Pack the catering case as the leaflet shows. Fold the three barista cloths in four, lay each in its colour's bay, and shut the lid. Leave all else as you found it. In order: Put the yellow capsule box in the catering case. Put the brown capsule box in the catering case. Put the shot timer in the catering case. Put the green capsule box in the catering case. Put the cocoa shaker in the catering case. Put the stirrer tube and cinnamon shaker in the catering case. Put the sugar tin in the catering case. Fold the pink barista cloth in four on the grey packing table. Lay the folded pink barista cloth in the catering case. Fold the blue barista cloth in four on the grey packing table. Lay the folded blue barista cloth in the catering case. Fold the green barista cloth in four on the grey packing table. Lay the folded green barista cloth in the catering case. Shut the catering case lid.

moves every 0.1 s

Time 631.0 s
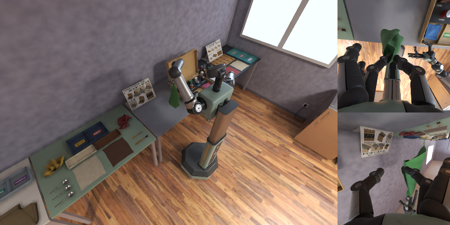C549 R561844614402517495505500400045t500468645i523603629m500531647r477602629e682775627 L517773591500600500573500568000t500507644i523423645m500494648r477422645e513683514

hold
L500499498
hold
hold
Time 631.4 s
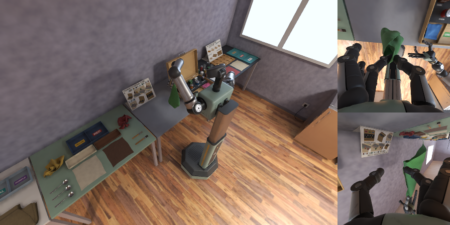C549 R561844614402517495505500400045t500468645i523603629m500531647r477602629e682775627 L516773591500600500573500568000t500507644i523423645m500494648r477422645e513683514

hold
hold
hold
hold
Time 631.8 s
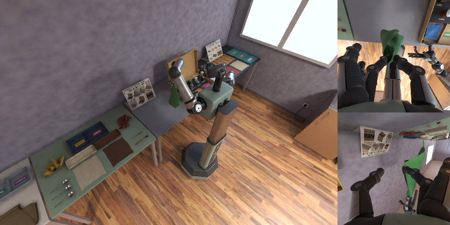C549 R561844614402517495505500400045t500468645i523603629m500531647r477602629e682775627 L516773591500600500573500568000t500507644i523423645m500494648r477422645e513683514

hold
hold
hold
hold
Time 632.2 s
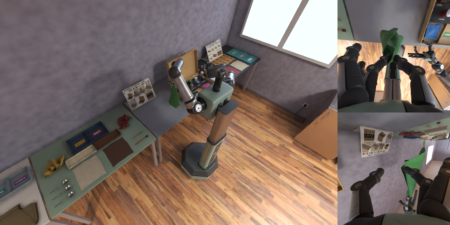C549 R561844614402517495505500400045t500468645i523603629m500531647r477602629e682775627 L516773591500600500573500568000t500507644i523423645m500494648r477422645e513683514

hold
hold
hold
hold
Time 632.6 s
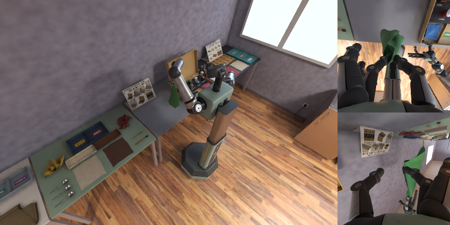C549 R561844614402517495505500400045t500468645i523603629m500531647r477602629e682775627 L516773591500600500573500568000t500507644i523423645m500494648r477422645e513683514

hold
hold
hold
hold
hold
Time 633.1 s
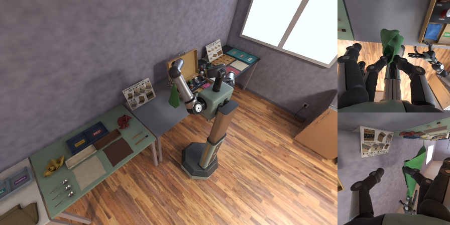C549 R561844614402517495505500400045t500468645i523603629m500531647r477602629e682775627 L516773591500600500573500568000t500507644i523423645m500494648r477422645e513683514

hold
hold
hold
hold
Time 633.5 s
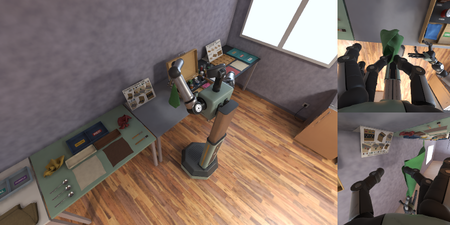C549 R561844614402517495505500400045t500468645i523603629m500531647r477602629e682775627 L516773591500600500573500568000t500507644i523423645m500494648r477422645e513683514

hold
R496497500500497500500m500499500
R492494501500493500500t500502500m500498500
R488492503500489501500t500504499i500499501m500495499r500500501
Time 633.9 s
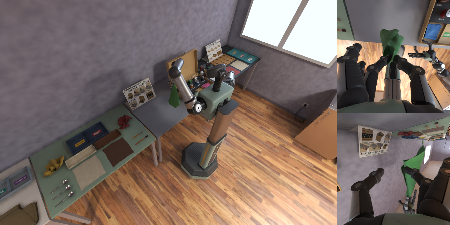C549 R559843614402517491510500400045t500468645i523603629m500530647r477602629e681774628 L516773591500600500573500568000t500507644i523423645m500494648r477422645e513683514

R486491504500487501500t500502500i500500499m500498500r500501500
R484490505500486500500t500503499i500499500m500496499
R484489505500485500500t500507499i500498502m500491498r500497502
R485488505500485501500t500501500i500501499m500499500r500500499
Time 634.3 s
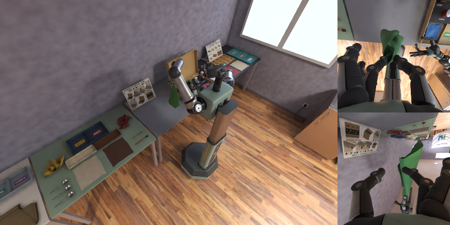C549 R553839616406516470530500405036t500472645i523602630m500525646r477602630e675771631 L516773591500600500573500568000t500507644i523423645m500494648r477422645e513683514

R486488505500486501500t500505499i500499501m500493499r500498501
R486488505500486500500t500500501i500500499m500502501r500502499
R485488504500485500500t500503500i500501499m500496500r500501500
R482489503500485501500t500508498i500501499m500489497r500498502
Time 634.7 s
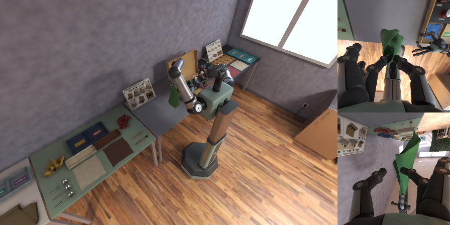C549 R547834618414515450550500413031t500474645i523598633m500522646r477603629e666769634 L516773591500600500573500568000t500507644i523423645m500494648r477422645e513683513

R480490501500486501500t500502500i500505496m500500501r500499500
R478491497500486500500t500502500i500504496m500498500r500499500
R475491493500485500500t500499501m500505502r500502498
R474491490500486500500i500504496
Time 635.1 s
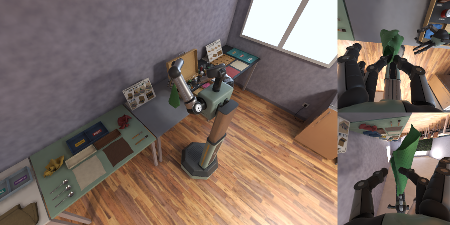C549 R537830618427513433568500427024t500478644i523599632m500519646r477601630e650770636 L516773591500600500573500568000t500507644i523423645m500494648r477422645e513683513

R474491489500486500500i500504497m500501501
R474491489500486500500t500501500m500497500
R474492488500486500500t500505499i500501499m500492498r500498502
R477492488501487500500t500499500i500502498m500499500r500501500
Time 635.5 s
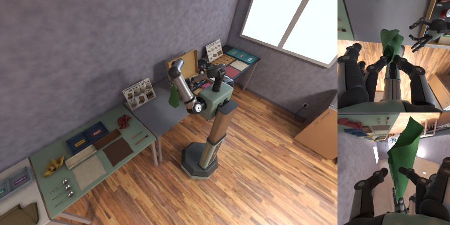C549 R526827613444513419582500443022t500478644i523601630m500518646r477602629e632772635 L516773591500600500573500568000t500507644i523423645m500494648r477422645e513683513

R480492489501490500500t500501500
R486494492500493500500
R491496494500495500500
hold
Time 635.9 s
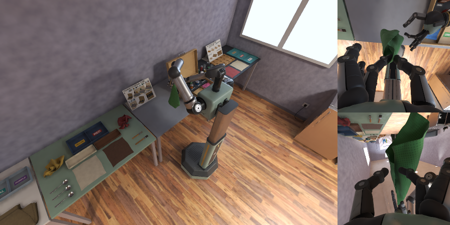C549 R520825609454514412589500454022t500479644i523603629m500518646r477603629e620773631 L516773591500600500573500568000t500507644i523423645m500494648r477422645e513683513

R500498499m500501500
R501498499500500500500
hold
hold
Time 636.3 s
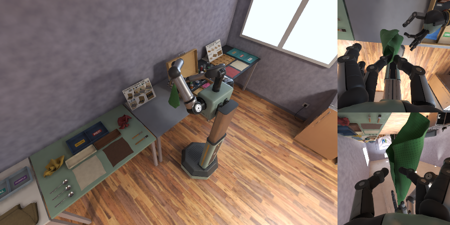C549 R520824610454513412589500454023t500479644i523603629m500519646r477603629e620773631 L516773591500600500573500568000t500507644i523423645m500494648r477422645e513683513

hold
hold
hold
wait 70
R499500496
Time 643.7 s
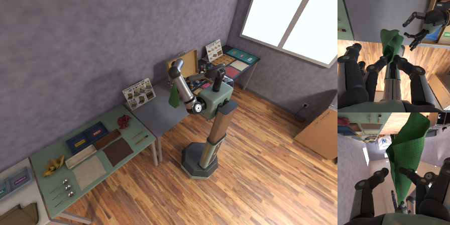C549 R520824610454514412589500454023t500479644i523603629m500519646r477603629e620773631 L516773591500600500573500568000t500507644i523423645m500494648r477422645e513683513

R498500494
R496499491
R493498490
R492499490
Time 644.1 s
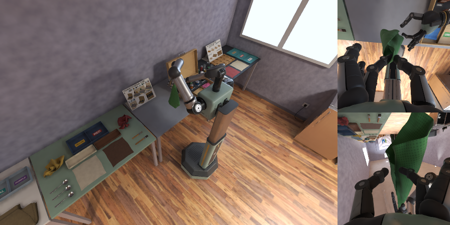C549 R518825607455513412589500454023t500479644i523603629m500519646r477603629e619773631 L516773591500600500573500568000t500507644i523423645m500494648r477422645e513683513

R491500490
R491500491
R491499491
R492498492
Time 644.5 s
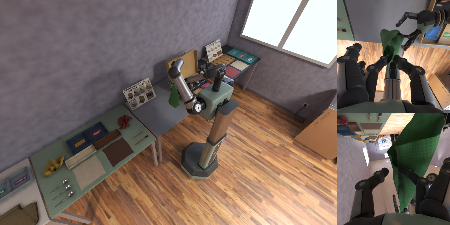C549 R513825603455513412589500454023t500479644i523603629m500519646r477603629e616774629 L516773591500600500573500568000t500507644i523423645m500494648r477422645e513683513

R494499493
R496499494
R498499496
R499499497
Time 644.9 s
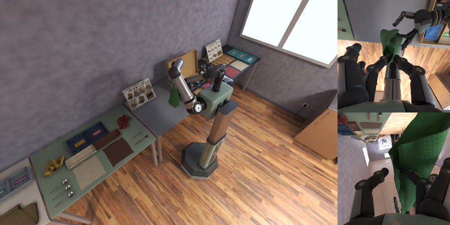C549 R511825601455513412589500454023t500479644i523603629m500519646r477603629e614774629 L516773591500600500573500568000t500507644i523423645m500494648r477422645e513683513

hold
hold
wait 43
Rt500502500m500497500
Rt500501500m500498499
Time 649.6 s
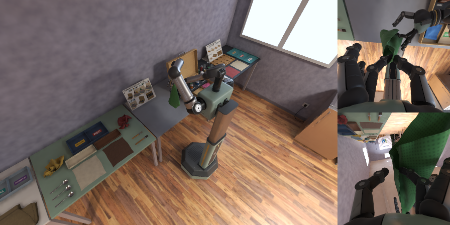C549 R511825601454514412589500454021t500480644i523603629m500518646r477603629e614774629 L516773591500600500573500568000t500507644i523423645m500494648r477422645e513683513

Rt500507498i500497503m500489496r500497502
Rt500501500i500499500m500498500r500499500
Rt500501500m500498500
Rt500508497i500498502m500489496r500497502
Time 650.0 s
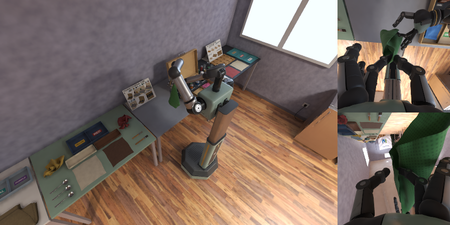C549 R511825601454514412589500454014t500482644i523599632m500514645r477601629e614774629 L516773591500600500573500568000t500507644i523423645m500494648r477422645e513683513

Rt500500501i500503498m500502501r500501499
Rt500503500i500503497m500495499r500501500
Rt500496502i500504497m500506503
Rt500501501m500501502
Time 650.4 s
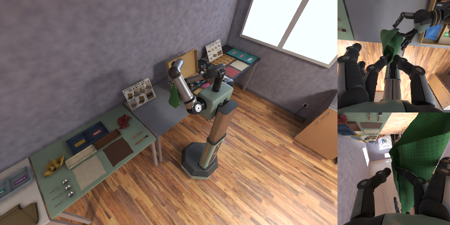C549 R511825601454514412589500454010t500484644i523600631m500511645r477603629e614774629 L516773591500600500573500568000t500507644i523423645m500494648r477422645e513683513

Rt500501500m500499500
Rt500510496i500499501m500486494r500496503
Rt500501500i500501499m500500501r500500499
Rt500501500m500498500r500500499
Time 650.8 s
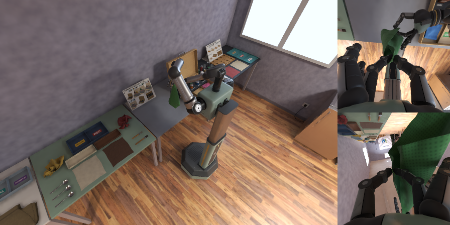C549 R511825601454514412589500454002t500488643i523602630m500507645r477600631e614774629 L516773591500600500573500568000t500507644i523423645m500494648r477422645e513683513

Rt500506498i500497502m500492497r500497503
Rt500499501i500502498m500504501r500501500
Rt500500502i500503498m500501502r500502499
Rt500500501m500499500r500502498
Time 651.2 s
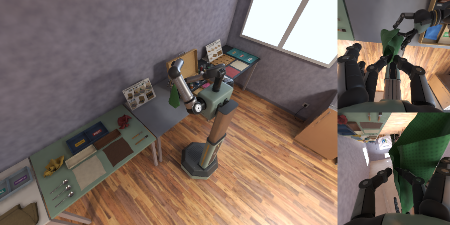C549 R511825601454514412589500454004t500487644i523600631m500509646r477602630e614774629 L516773591500600500573500568000t500507644i523423645m500494648r477422645e513683513

Rt500508497i500501499m500485494r500499501
Rt500517491i500495504m500474485r500495504
Rt500502501i500501499m500501502r500501499
Rt500505498i500500499m500494497r500500499
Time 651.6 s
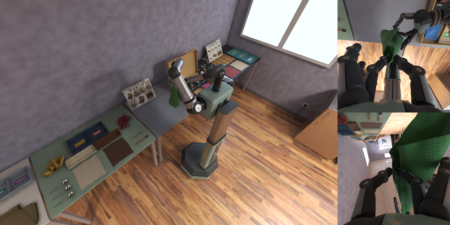C549 R511825601454514412589500454000t500488645i523600632m500506646r477600631e614774629 L516773591500600500573500568000t500507644i523423645m500494648r477422645e513683513

Rt500513495i500497503m500483491r500497502
Rt500521489i500494505m500471482r500494505
Rt500520490i500494505m500472483r500494505
Ri500493505r500494505
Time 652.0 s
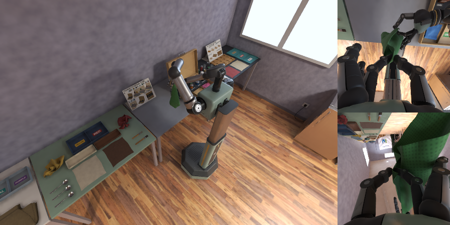C549 R511825601454514412589500454000t500490644i523593637m500505645r477595635e614774629 L516773591500600500573500568000t500507644i523423645m500494648r477422645e513683513

Ri500495503r500493505
Ri500498501r500493504
Rr500493504
Ri500503498r500493504
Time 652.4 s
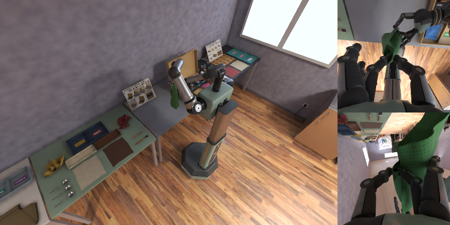C549 R511825601454513412589500454000t500490645i523585643m500504645r477587640e614774629 L516773591500600500573500568000t500507644i523423645m500494648r477422645e513683513

Rr500493504
R501499499r500493504
Rr500494503
Ri500503498
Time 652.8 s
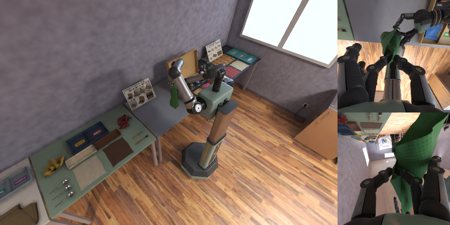C549 R511825601454514412589500454000t500490645i523586642m500504645r477580644e614774629 L516773591500600500573500568000t500507644i523423645m500494648r477422645e513683513

Rr500497501
hold
hold
hold
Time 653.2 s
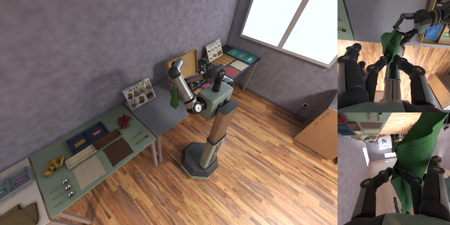C549 R511825601454514412589500454000t500490645i523586642m500504645r477578645e614774629 L516773591500600500573500568000t500507644i523423645m500494648r477422645e513683513

hold
hold
hold
hold
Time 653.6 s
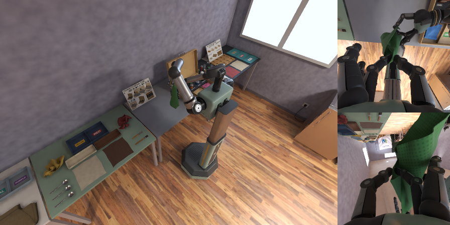C549 R511825601454514412589500454000t500490645i523586642m500504645r477578645e614774629 L516773591500600500573500568000t500507644i523423645m500494648r477422645e513683513

hold
hold
hold
hold
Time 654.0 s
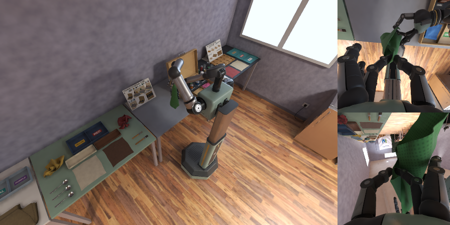C549 R511825601454514412589500454000t500490645i523586642m500504645r477578645e614774629 L516773591500600500573500568000t500507644i523423645m500494648r477422645e513683513

hold
hold
hold
hold
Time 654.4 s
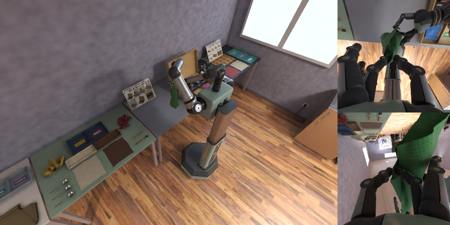C549 R511825601454514412589500454000t500490645i523586642m500504645r477578645e614774629 L516773591500600500573500568000t500507644i523423645m500494648r477422645e513683513

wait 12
Rt500519490i500504497m500474484r500501499
R501498498t500512494i500508494m500484491r500510495
R502498498t500500499i500514489m500501499r500517491
R503499499t500499500i500513490m500505501r500520488
